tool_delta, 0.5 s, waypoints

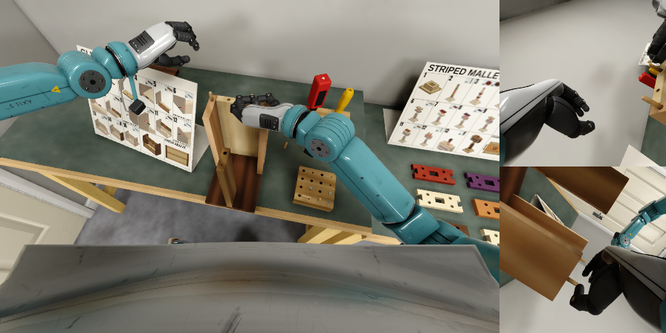R 3 381 391, -20 23 95, -98 -1 -20, 10, tips 17 29 106, 18 65 107, 6 44 74. L -143 327 480, 42 65 64, -62 72 -33, 21, tips 15 -29 124, 21 -65 126, 4 -65 126. Base. Head 0 62. Camera 1477, 0 88 47, 100 0 0

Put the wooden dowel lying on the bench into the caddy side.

R488472471502507502499t500501500i500500500m500500500 L500500500500500500501t500500500i500500500m500500500 B500500500
